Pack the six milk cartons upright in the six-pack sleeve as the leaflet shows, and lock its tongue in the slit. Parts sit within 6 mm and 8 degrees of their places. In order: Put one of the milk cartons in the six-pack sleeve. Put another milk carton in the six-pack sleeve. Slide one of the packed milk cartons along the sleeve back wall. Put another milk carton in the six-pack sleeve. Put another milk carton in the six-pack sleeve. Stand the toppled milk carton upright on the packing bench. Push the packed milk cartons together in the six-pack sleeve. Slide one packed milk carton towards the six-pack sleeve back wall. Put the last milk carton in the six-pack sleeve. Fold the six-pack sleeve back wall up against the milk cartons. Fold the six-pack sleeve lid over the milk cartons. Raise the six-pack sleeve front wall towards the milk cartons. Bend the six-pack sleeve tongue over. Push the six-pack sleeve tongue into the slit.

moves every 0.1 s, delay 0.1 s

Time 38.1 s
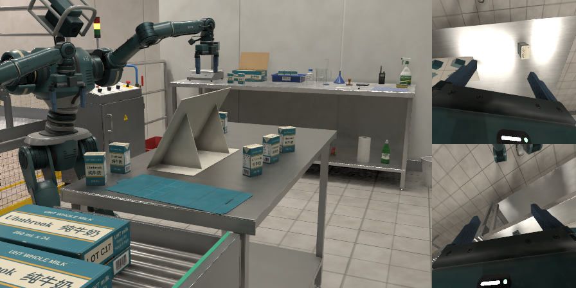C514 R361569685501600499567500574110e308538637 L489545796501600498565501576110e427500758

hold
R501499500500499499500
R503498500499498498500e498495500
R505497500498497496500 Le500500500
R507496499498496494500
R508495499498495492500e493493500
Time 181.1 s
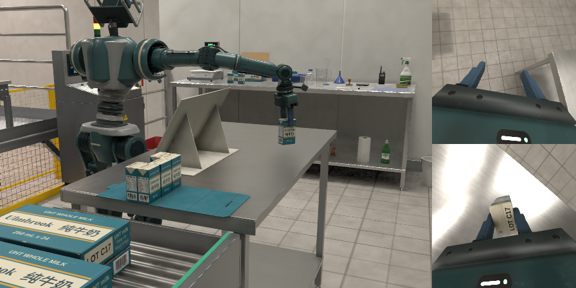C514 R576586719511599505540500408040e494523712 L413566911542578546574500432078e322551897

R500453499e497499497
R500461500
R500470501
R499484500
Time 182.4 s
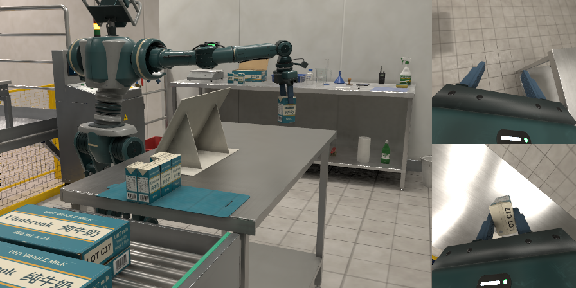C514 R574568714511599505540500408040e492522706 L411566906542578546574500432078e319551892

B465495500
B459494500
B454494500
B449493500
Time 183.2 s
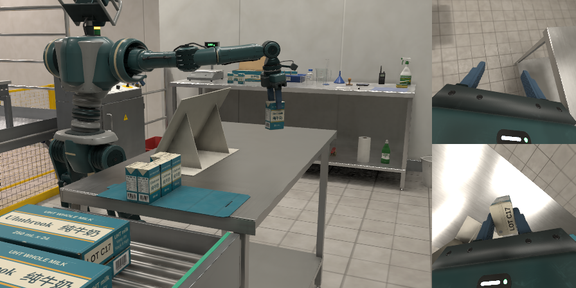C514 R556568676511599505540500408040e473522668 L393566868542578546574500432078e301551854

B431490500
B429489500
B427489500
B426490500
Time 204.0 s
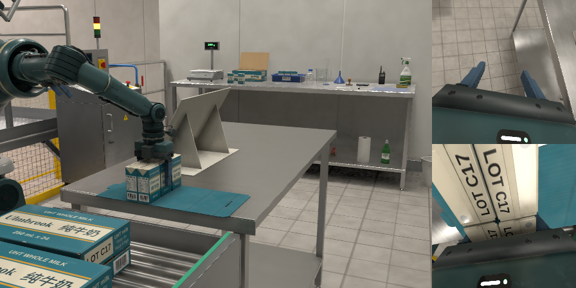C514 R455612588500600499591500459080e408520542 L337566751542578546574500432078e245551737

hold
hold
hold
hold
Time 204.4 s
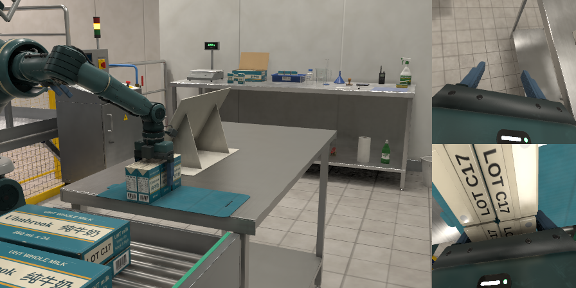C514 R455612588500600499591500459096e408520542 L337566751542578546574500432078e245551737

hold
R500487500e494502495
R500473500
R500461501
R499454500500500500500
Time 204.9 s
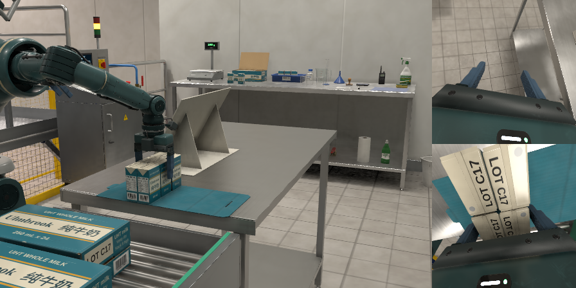C514 R455604588500600499591500459096e405520540 L337566751542578546574500432078e245551737

R497451495503500498500e478497486
R495454489507500497500
R493463485509500496500
R493474486508500497500
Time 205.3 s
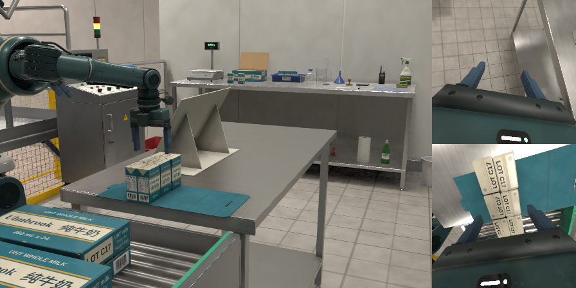C514 R454584585503600505591499459096e396518534 L337566751542578546574500432078e245550737

R496486492505500498500
hold
hold
hold
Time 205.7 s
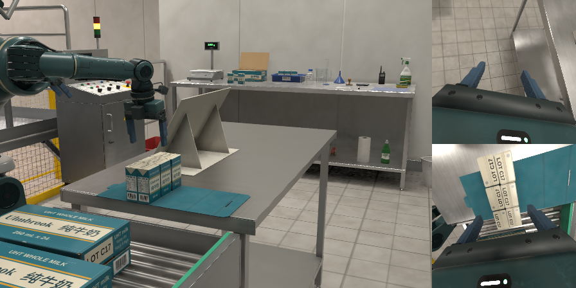C514 R452579582506599511591500459096e388518530 L337566751542578546574500432078e245550737

hold
R500500501
B500500499
R501500502 B500500498
R501500503500499500500 B501500497
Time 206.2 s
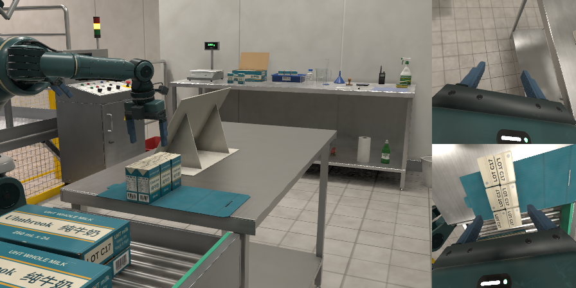C514 R452579582505599511591500458096e388518530 L337566751542578546573500432078e245550737

R502500503 B501500496
R502500504500499500500 B501501495
R502500505500499500500 B500501494
R501500506500499500500 B501501493
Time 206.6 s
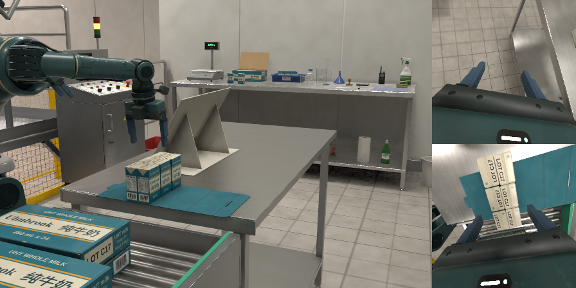C514 R453579582505599511591500459096e389518530 L339566751543578546573500431078e246550738

R502500506500498500500e505504502 B501500492
R503500508500498500500 B501500492
R503500508500498500500 B501500491
R502500508500498500500 B501501490
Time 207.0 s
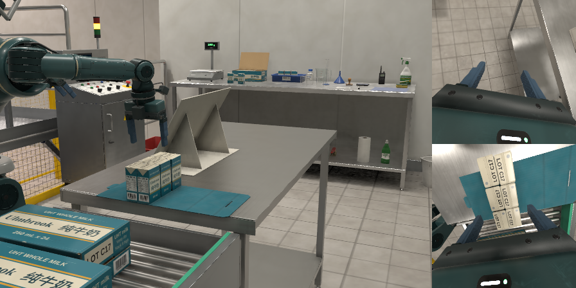C514 R453579582505599511591500459096e389519530 L342566751544578545571500430078e249550739

R503500510500498500500 B501501489
R504500511500498500500 B502501489
R504500511500498500500 B502501488
R504500512500497500500 B502501487
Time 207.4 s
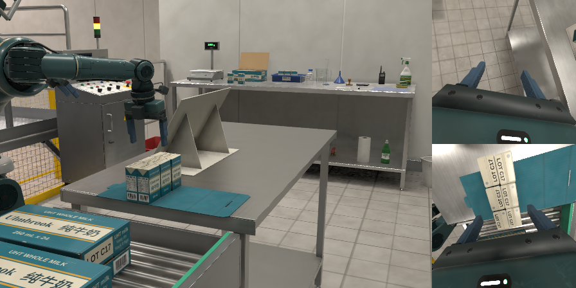C514 R453579582505599511591500459096e389519529 L346566750545578543569500427078e253550742

R504500512500497500500 B502501486
R504500512500497500500 B502501485
R505500514500497500500 B502501484
R505500515500497500500 B502501484
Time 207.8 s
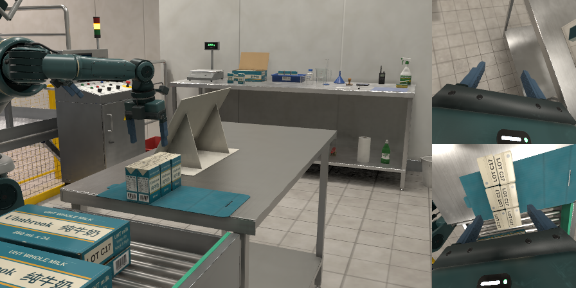C514 R453579582505599511591500459096e390520529 L352566749547578541565500424078e259550745

R505500515500497500500 B502501483
R505500515500496500500 B502502482
R505500515500496500500 B502502482
R505500517500496500500 B503501482
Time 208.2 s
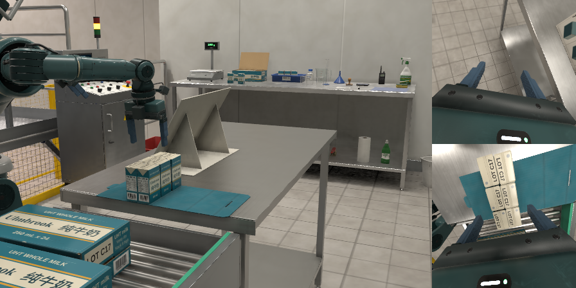C514 R452579582505599511591500459096e390520528 L358566747549578538561500421078e265550749

R505500518500496500500 B503501481
R506500517500496500500 B503502480
R506500518500496500500 B502502479
R505499519500496500500 B503501479
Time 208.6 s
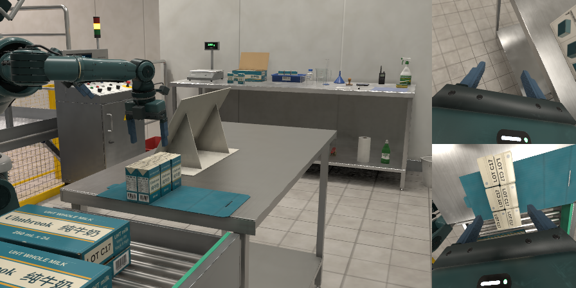C514 R453579582505599511591500459096e391521528 L366566745552578535556500417078e273550752

R506500519500496500500 B503501478
R507501519501496500500 B503502478
R506500520501495500500 B503502477
R505499521500495499500 B503502477
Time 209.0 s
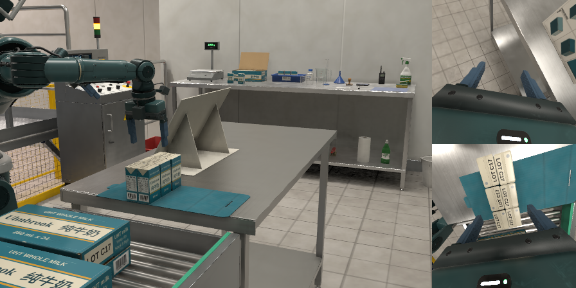C514 R452579582505599511591500459096e391522527 L374566742554578532551500414078e282550755

R507500521500495499500 B503502476
R507501521500495500500 B503502476
R507500521500495500500 B503501476
R507500522500495500500 B503501476
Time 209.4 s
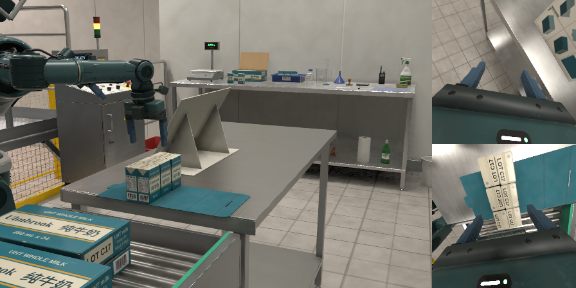C514 R452579582505599511591500459096e391524526 L382566739556578528545500411078e291550758

R507500521500495500500 B503502476
R507500522500495500500 B504502475
R507500523500495500500 B504502474
R507500523500495500500 B504502474
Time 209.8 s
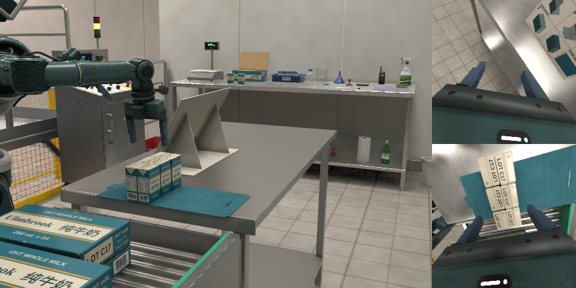C514 R453579583505599511591500459096e392525526 L391566734558578524538500407078e301550760

R507500522500495500500 B503502475
R507500522500495500500 B503502475
R507500523500495500500 B503502474
R507500523500495500500 B504502474
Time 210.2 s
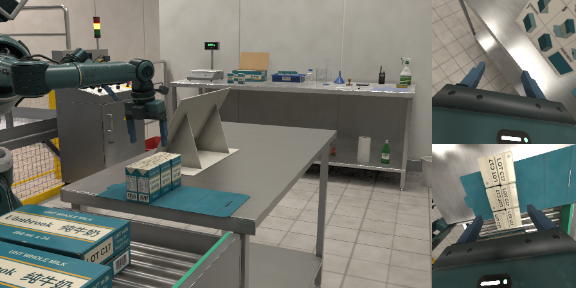C514 R452579582505599511591500459096e391527527 L399566729560578519531500405078e312550762

R507500523500495500500 B504502474
R507500523500495500500e516500512 B503502474
R507500523500495500500 B503502474
R507499523500495499500 B503501474
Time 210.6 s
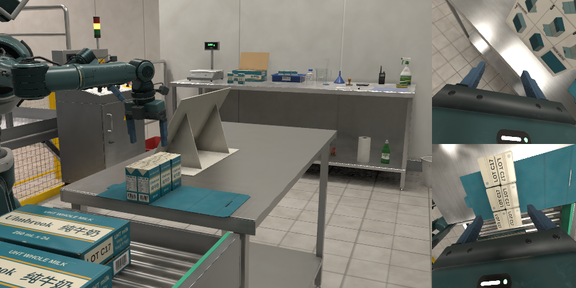C514 R452579583505599511591500459096e391528527 L407566723561578515523500403078e323550762

R507500523500495500500 B504501474
R508500522500495500500 B504502474
R507500522500495500500 B504502474
R507500523500494500500 B503502475
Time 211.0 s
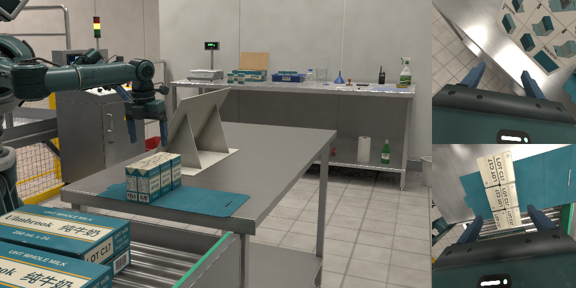C514 R453579582505599511591500459096e391529528 L414566717562578511517500401078e331550762

R507500522501494500500 B503502475
R507500522500495500500 B503502475
R506500522500496500500 B503502475
R507500522500495500500 B503502475
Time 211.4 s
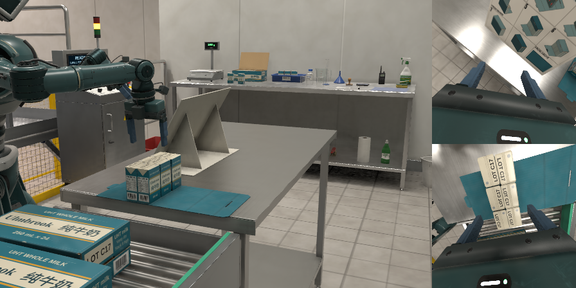C514 R452579582505599511591500459096e390530529 L421566710562578505508500400078e344550761

R507500521500495499500 B503502476
R507500521500495499500 B504502476
R507500521500496500500 B504501477
R506500520500496500500e513497512 B503501477
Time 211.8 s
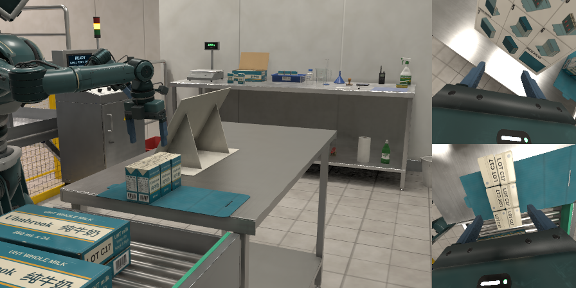C514 R452579582505599511591499459096e389530530 L427566703563578501502500400078e351550760

R506500519500495500500 Le500501500 B503502478
R506499519500495500500e511500512 B503502478
R506499520500496500500 B503502478
R505503518500496500500 B502501478
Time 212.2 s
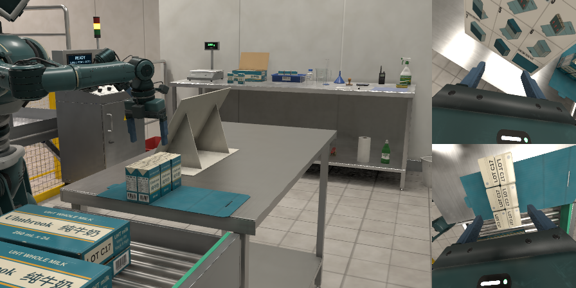C514 R452579583505599511591500459096e388530531 L433566696562578497495500400078e363551757

R506500518501496500500 B502501479
R506499518500496500500 B503501480
R506499517500496500500 B503502481
R506500517500496500500 B503502481
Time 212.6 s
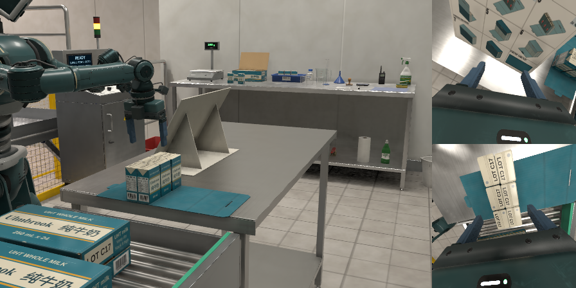C514 R452579582505599511591500459096e387530532 L436566690562578494489500401078e369551755

R505500516500497500500 B502502482
R504500515500497499500 B502501482
R504500514500496499500 B502501483
R505501514500496500500 B502501484
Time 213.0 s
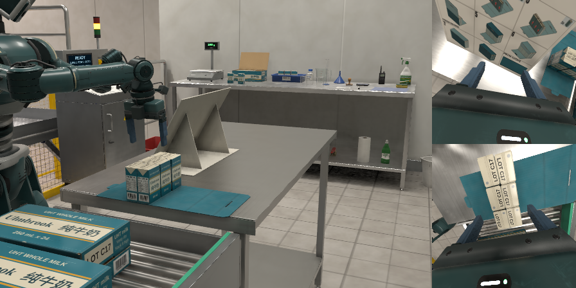C514 R452579582506599511591499459096e386530533 L440566683562578490483500401078e378551752

R505500514500497500500 B502501485
R504500514500497500500 B502501485
R504500512500497500500 B502501486
R504500511 B502501487
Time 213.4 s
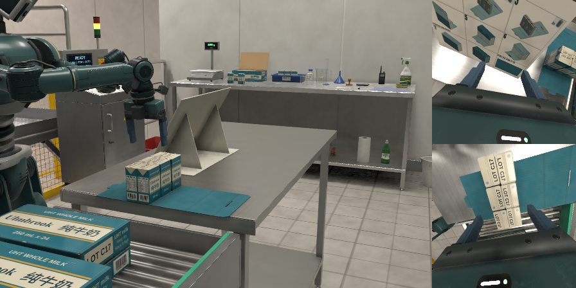C514 R452579582505599511591500459096e385531535 L443566678561578487479500402078e384551750

R503500511500498500500 B502501488
R503500510500497500500 B502501488
R503500509 B501501489
R503500509500498500500 B501501490
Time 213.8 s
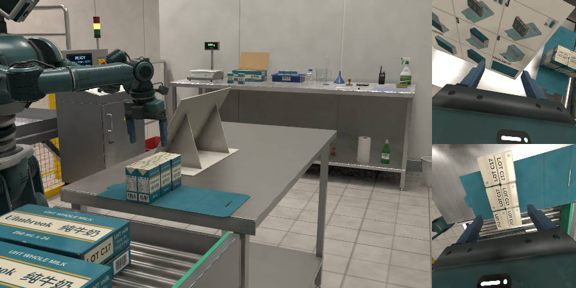C514 R452579582505599511591500459096e385531535 L445566674561578485476500403078e387551748

R502500508 B501501491
R502500508500498500500 B501500491
R503500506 B501500492
R502500505500499500500 B501500494
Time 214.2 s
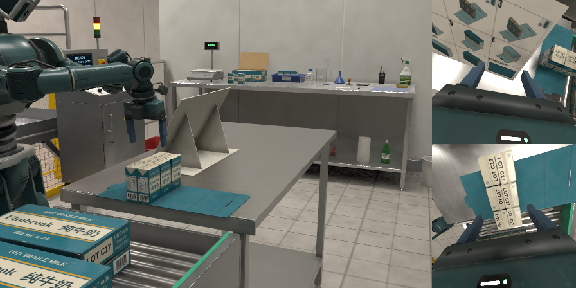C514 R452579582505599511591500459096e384531536 L446566671560578483473500404078e391551747

R502500505500499500500 B501501495
R501500505 B501501495
R501500504500499500500 B501501496
R501500502 B500500497
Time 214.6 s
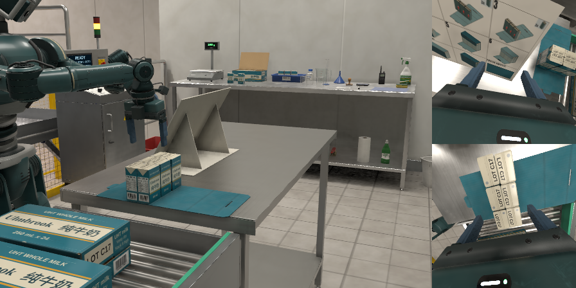C514 R452579582505599511591500459096e384531537 L447566669560578482472500404078e393551745

R501500501 B500500498
R500499501
hold
R500500501
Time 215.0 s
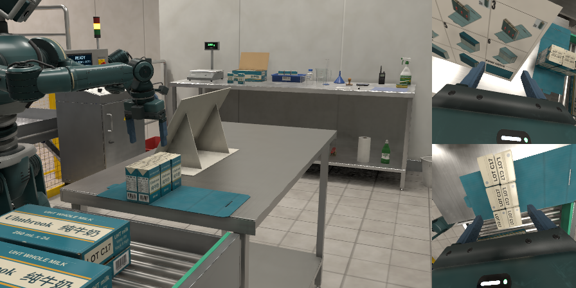C514 R452579582505599511591500459096e384530537 L447566669560578482471500404078e394551745

hold
hold
R502502496502501499495
R504505491503503497500
R507509485505504495495
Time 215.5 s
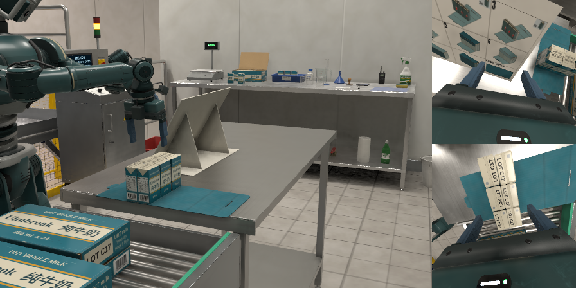C514 R453580581506599512591500458091e383531536 L447566669560578482471500404078e394551745

R509512481507505493495
R511514475510507492500
R513515472511508491495
R514516469512509490500
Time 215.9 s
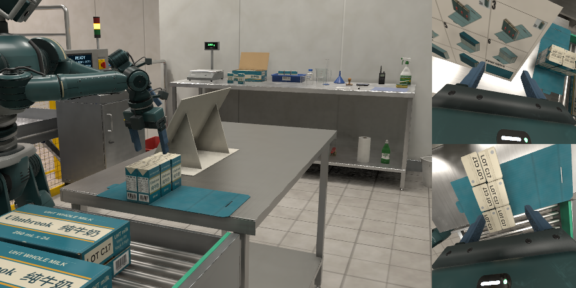C514 R457585572517596523586496450082e376536529 L447566669560578482471500404078e394551745

R515517469512509489495
R515517470512509489500
R514517473512509489495
R512516478512509489500
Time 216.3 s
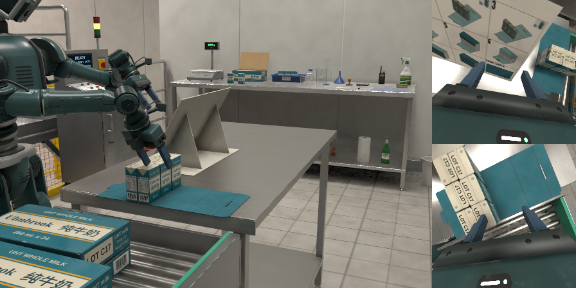C514 R463591561533588534579494439076e371542525 L447566669560578482471500404078e394551745

R510525478510509491495
R509533481509509491500
R507538484508508492495
R504543487506507493500
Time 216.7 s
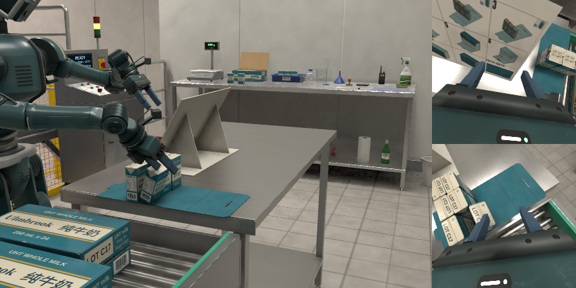C514 R469591553553571546568496427065e365548523 L446566669560578482471500404078e393550745

R502545490505506494495
R498545495504504496500
R508510493506506492495
R504506494504504494500
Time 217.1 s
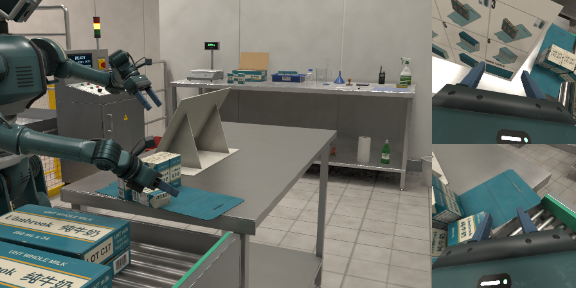C514 R472604547566558548559500420054e362559525 L447566668560578482471500404078e394551745

R503506496503503496495
R502505498
R501501499501501500495
R500499500500500500500
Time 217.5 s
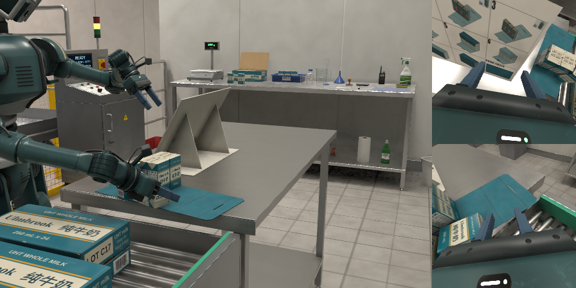C514 R473607545571552548555501417044e361562528 L447566669560578482471500404078e394551745

R500500500500500500495
hold
R500501500500500500495
L500501500
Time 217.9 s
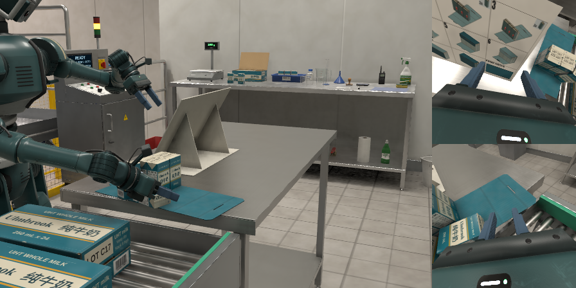C514 R473606545571551548555501417034e361562528 L447566669560578482471500404078e394551745

R500505500500500500495e500505499 L500506500e500506500
R500514500e500513499 L500514500e500514500
R500522500500500500495e500521500 L500521500e500521500
R500526500e500524502 L500525500e499524501
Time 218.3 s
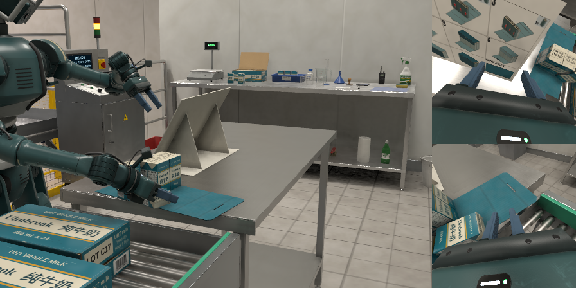C514 R473611545571552548555501417020e361567528 L447570669560578482471500404078e393556745

R500527500500500500495e501524502 L500527500e498524501
R500523500e500523501 L500524500e499522501
R500521500500500500496e500522500 L500521500e500521500
R499519500e499519498 L500516500e502519499
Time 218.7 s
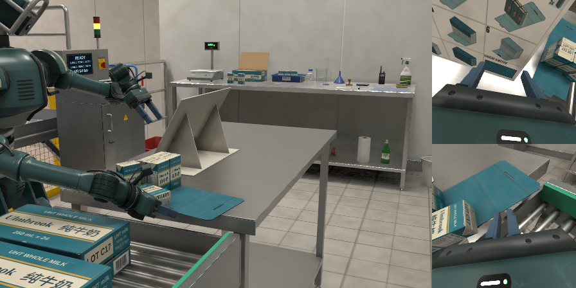C514 R473620545572551548555501417010e361577528 L447581669560578482471500404078e393565745

R500516502499500501497 L502510499
R502509502 L502503499
R501499500500500500497
hold
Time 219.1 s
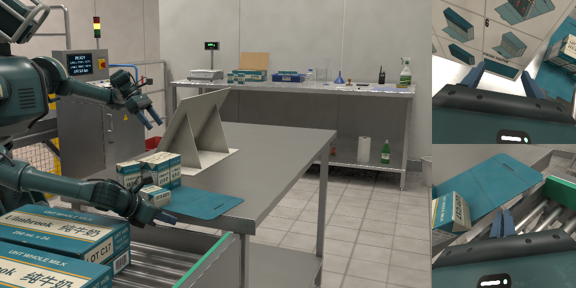C514 R473625545571551548555501417000e361580528 L447584669560578482471500404078e393568745

R500500500
hold
R497497497
R494492495
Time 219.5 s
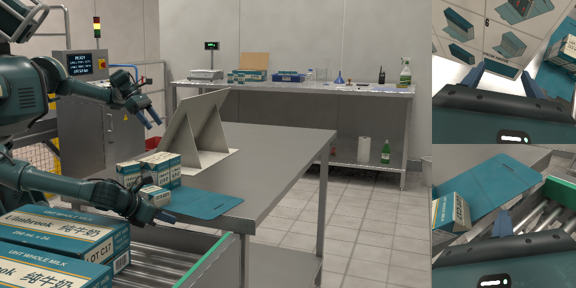C514 R473624545571551548555501417000e361580528 L447584669560578482471500404078e393568745

R491486492
R490481489
R487472485
R484462483498500501514
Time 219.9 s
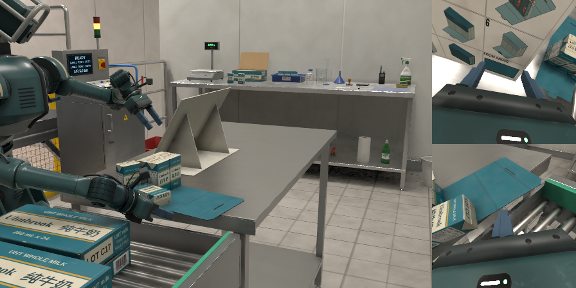C514 R471619543572550548555502416000e356576522 L447584669560578482472500404078e393568745

R487457495499499501507
R490453501499500500513
R489450504
R488449507500499500511
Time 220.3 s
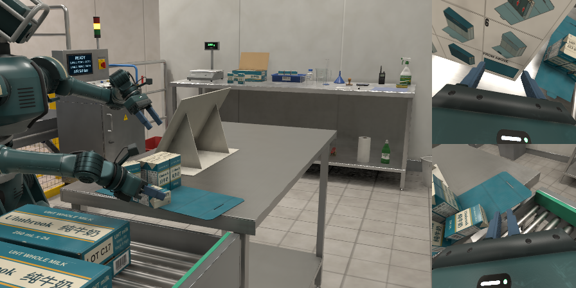C514 R465602540572551547555500416014e351569516 L447584669560578482471500404078e393568745

R489449509
R490451510500500501518
R489463512497499504500
R489478515494497508506
